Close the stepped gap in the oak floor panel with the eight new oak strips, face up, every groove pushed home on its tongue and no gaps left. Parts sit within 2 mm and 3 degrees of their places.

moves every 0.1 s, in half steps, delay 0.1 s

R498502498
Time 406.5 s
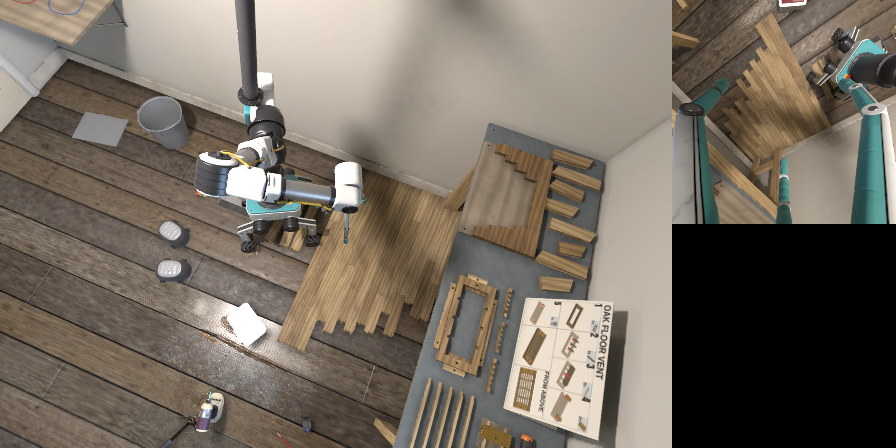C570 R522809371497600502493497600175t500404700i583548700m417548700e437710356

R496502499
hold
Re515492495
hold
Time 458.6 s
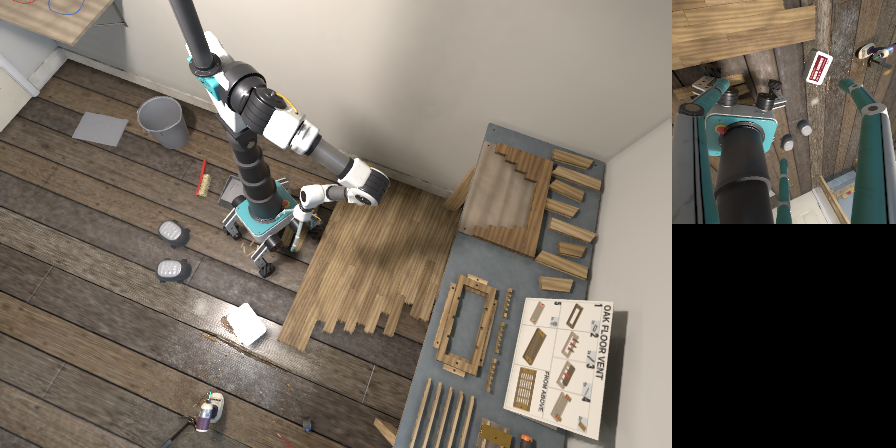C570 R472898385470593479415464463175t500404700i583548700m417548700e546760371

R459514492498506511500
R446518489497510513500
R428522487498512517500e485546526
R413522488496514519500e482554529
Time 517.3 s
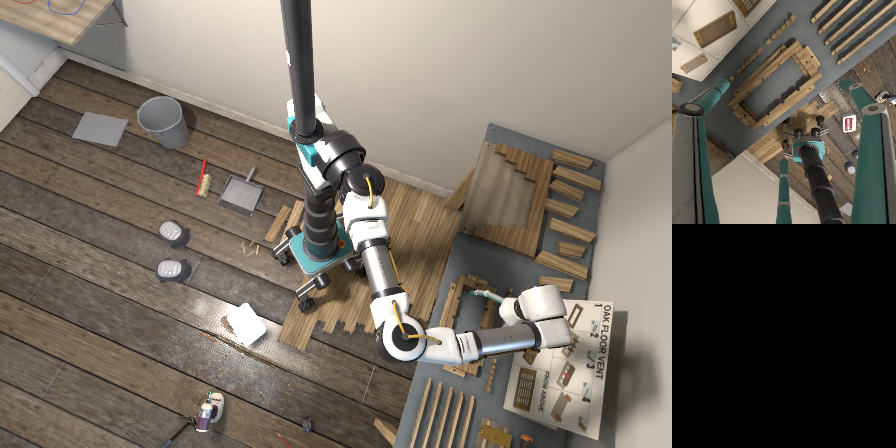C570 R635788273499600494400499508175t500404700i584548699m417548700e556716256

R481488555496490501500
hold
hold
R508510492
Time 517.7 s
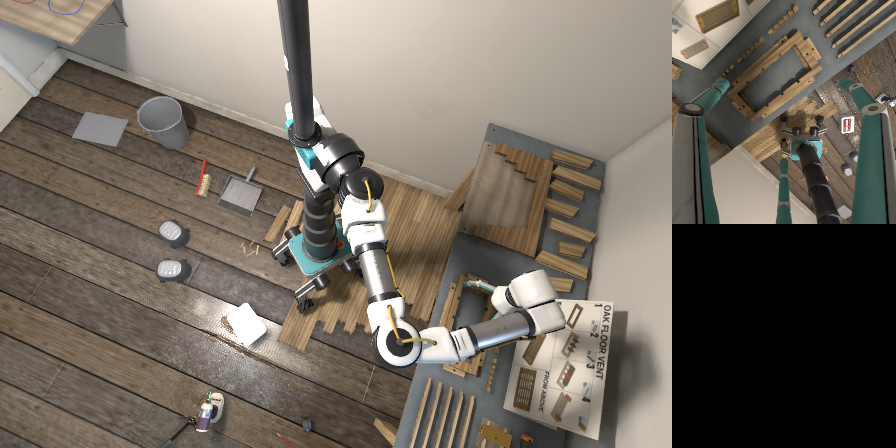C570 R629785284500600492400500503175t500404700i583548699m417548700e553715257

hold
R523518483502500502500
hold
R514508489
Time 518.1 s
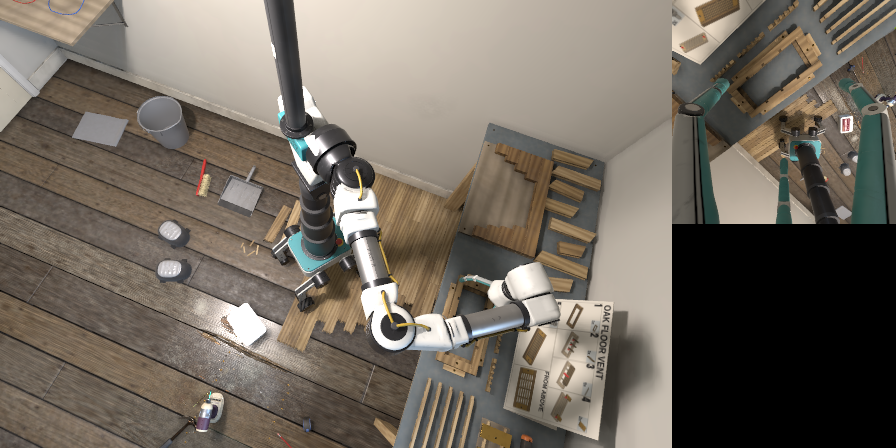C570 R629785285499600491400500502175t500404700i583548699m417548700e556716259

R504508491500500500500 B501501500
B507499500
B517492499
B527481498
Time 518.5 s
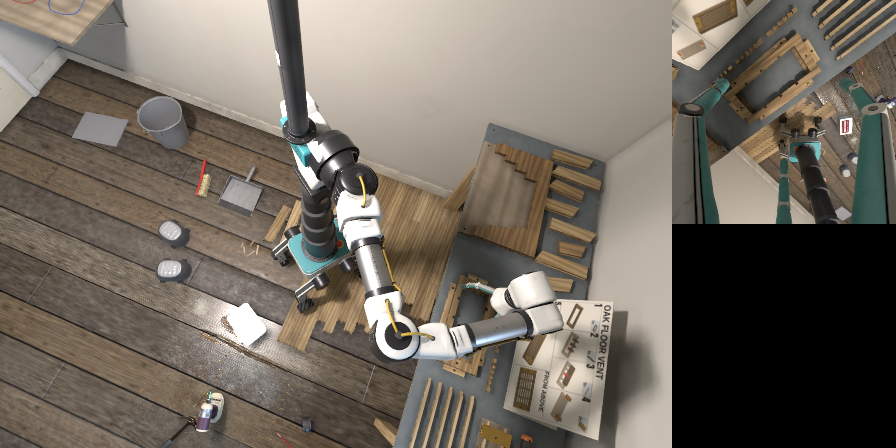C570 R630787281499600491400500502175t500404700i583548699m417548700e557716257

B536472500
R523514491 B543464502
B548458501
B551455498
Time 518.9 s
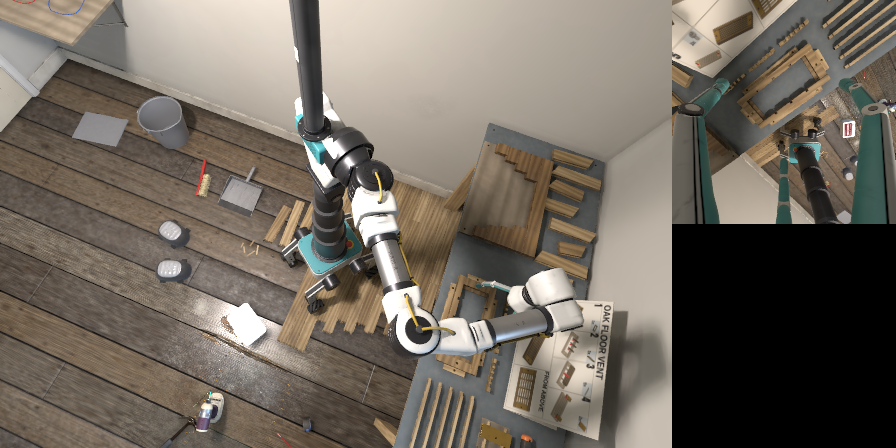C570 R645786281500599490400500502175t500404700i583548699m417548700e574716255

B554458499
R486488509 B550461498
B542465500
B534469502
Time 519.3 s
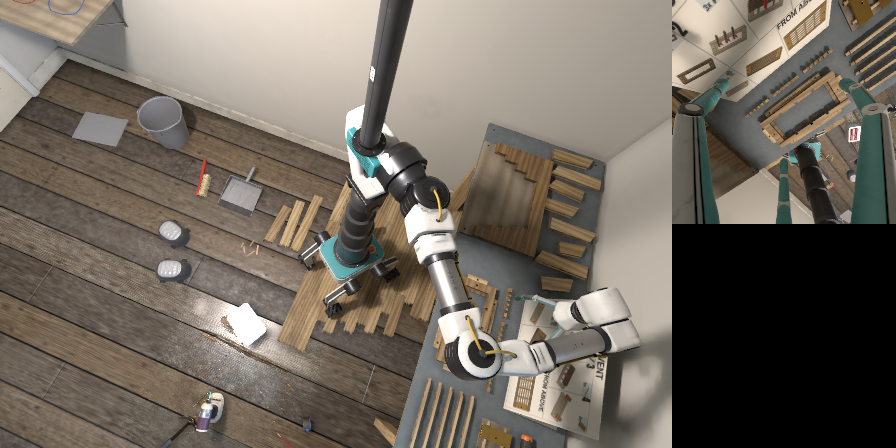C570 R675788272498600491400499503175t500404700i583548699m417548700e596716250

B526473503
R467492499500500498500 B514484500
hold
hold
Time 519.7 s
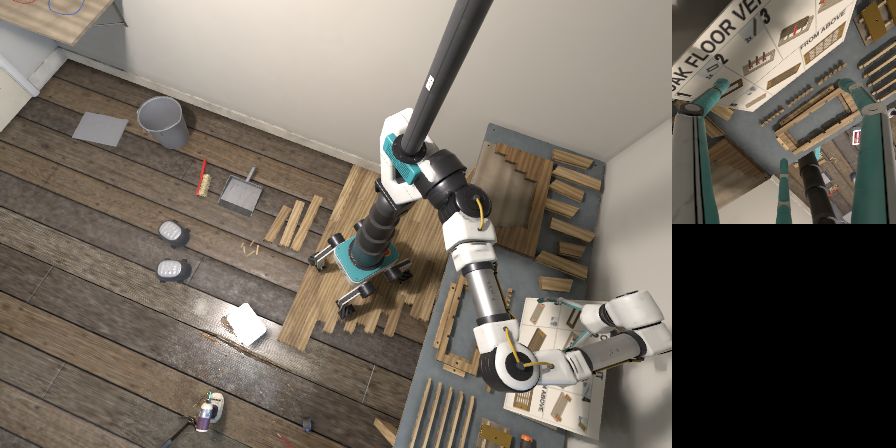C570 R690788270499600491400499503175t500404700i583548699m417548700e605715246

hold
hold
hold
hold
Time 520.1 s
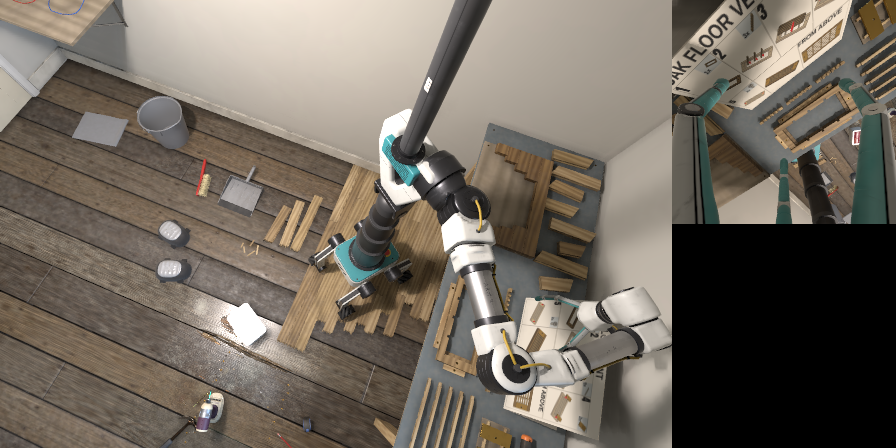C570 R688786272499600490400500503175t500404700i583548699m417548700e604714246

hold
hold
hold
hold
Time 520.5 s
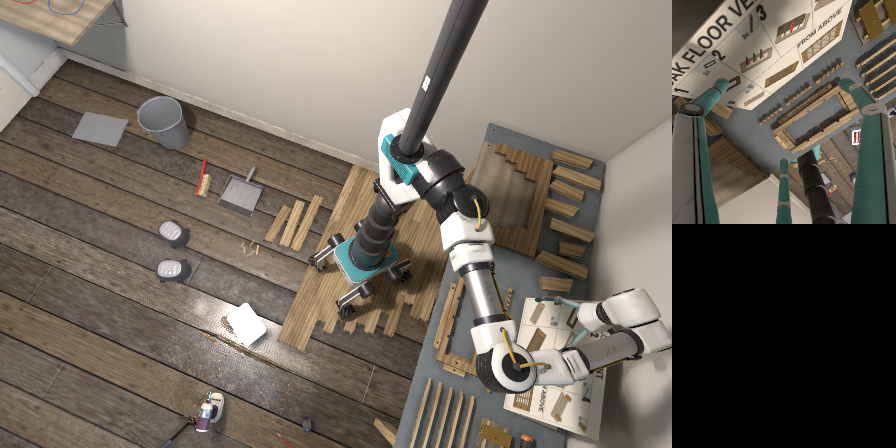C570 R688787271499600491400499503175t500404700i583548699m417548700e605715246

hold
R499502504
B503502497
B509507491
B518514483
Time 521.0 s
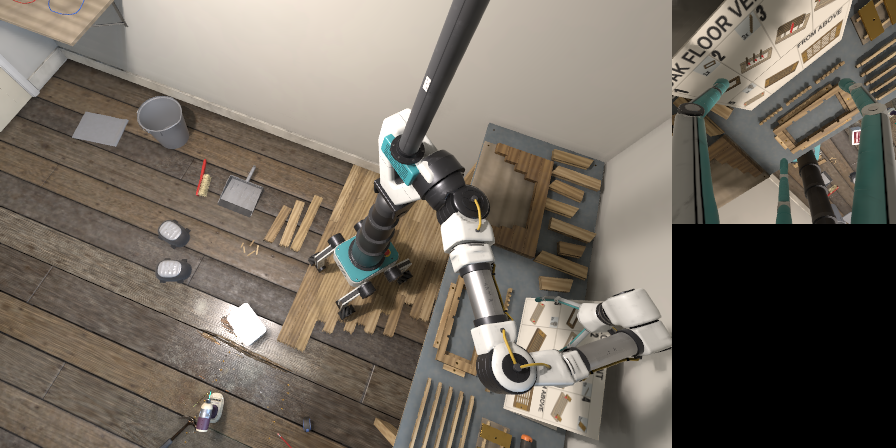C570 R688787271499600491400499503175t500404700i583548699m417548700e604715246

B527520476
B535526469
B541530462
B547534456
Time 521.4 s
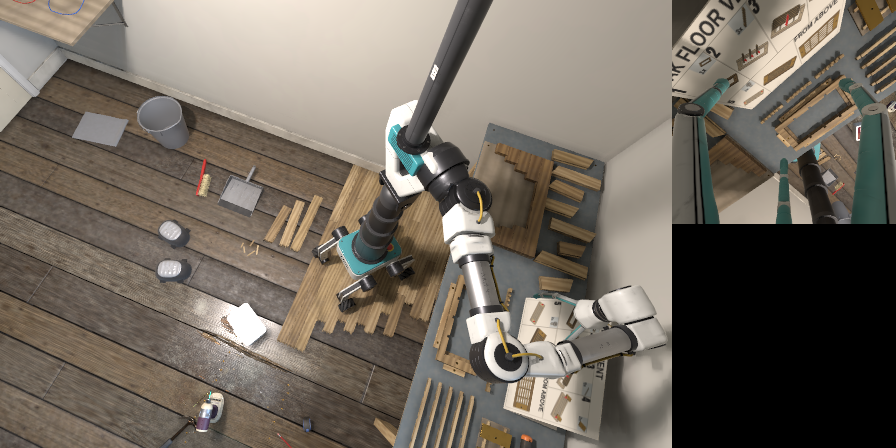C570 R686787275499600491400499509175t500404700i583548699m417548700e600715255

B553537452
B557539449
B559541447
B560541446
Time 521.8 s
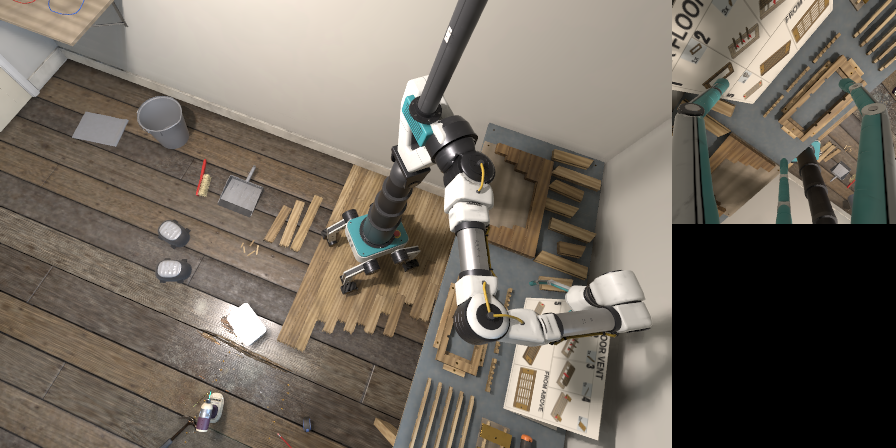C570 R681786284497600491403500522175t500404700i583548699m417548700e594715275

B560541446
B558540447
B555538450
B551536454
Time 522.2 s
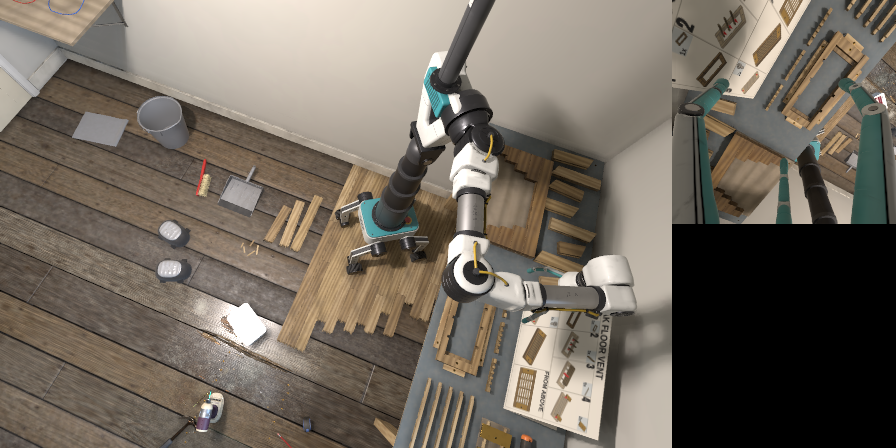C570 R678786293496600492407500537175t500404700i583548699m417548700e590715298

B545532459
B538528464
B531522472
B524517478
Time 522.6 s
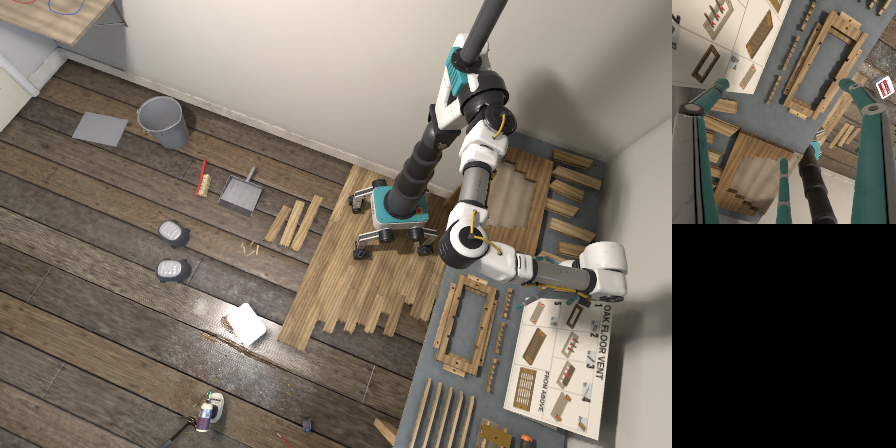C570 R677787301495600492412499548175t500404700i583548699m417548700e590715316

B515511486
hold
hold
hold
